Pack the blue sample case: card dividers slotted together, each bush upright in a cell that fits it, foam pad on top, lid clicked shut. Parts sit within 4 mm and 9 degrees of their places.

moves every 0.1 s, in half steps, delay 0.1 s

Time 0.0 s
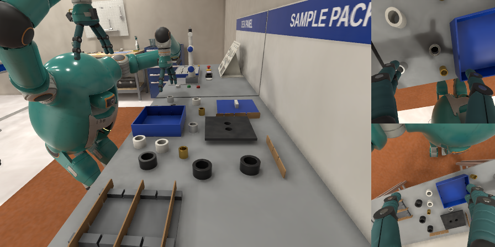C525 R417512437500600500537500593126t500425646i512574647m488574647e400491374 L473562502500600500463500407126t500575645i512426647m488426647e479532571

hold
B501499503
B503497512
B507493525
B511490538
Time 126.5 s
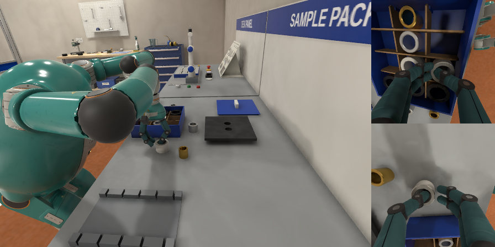C525 R468587405500600500401500510013t500484646i512515647m488515647e463530330 L453585458521598500403521509000t500509645i512494646m488492646e444532532

Rt500506500i500494500m500495500 Lt500502500i500498500m500498500
Rt500506500i500494500m500495500 Lt500503499i500497499m500497499
Rt500501499i500499499m500499499 Lt500504499i500496499m500496499
Rt500510495i500492496m500492496 Lt500505500i500494500m500494500
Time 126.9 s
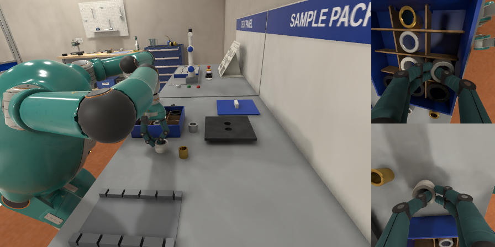C525 R468587405500600500401500510002t500490647i512509648m488510647e463530330 L453585458521598500403521509006t500512645i512491646m488489646e444532532

Rt500520489i500485492m500485493 Lt500503501m500496501
Rt500526484i500480489m500480490 Lm500498500
Ri500480490 Lt500501501
L500498500t500501501
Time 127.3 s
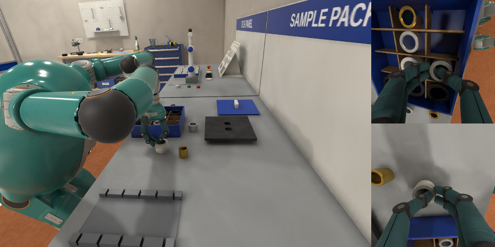C525 R468587405500600500401500510000t500492645i512508646m488509646e463530330 L453585458521598500403521509014t500516645i512485646m488485647e444532532

Rt500523486 L500482500
L500462503t500501500
R500496500 L505444519499498502500i500499500
R500490500 L511438540499498504500
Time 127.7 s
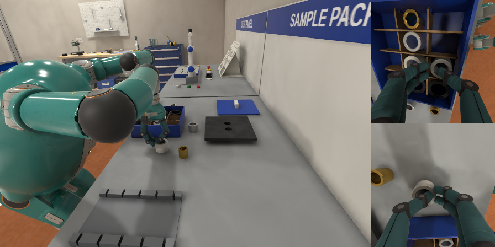C525 R468587405500600500401500510000t500492645i512508646m488509646e463530330 L453579458521598500403521509015t500517646i512485646m488485646e443528534

R500470500 L517454567499500507500
R502446504 L525474589501500508500e435490574
R507428529 L528488600501498511500e429494571
R511424559504500501500 L528494600501498511500
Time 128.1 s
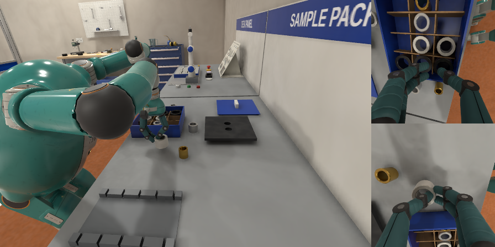C525 R468581405500600500401500510000t500492645i512508646m488509646e463527330 L456571471517599499402517508016t500517646i512484646m488485646e434526544

R516448589507500501500 L528500600501498511500
R522478610510498501500 L530500598499498510500
R523498621512498502500e536502601 L530500598501498508500
R525504623512500502500 L527500598502498510500
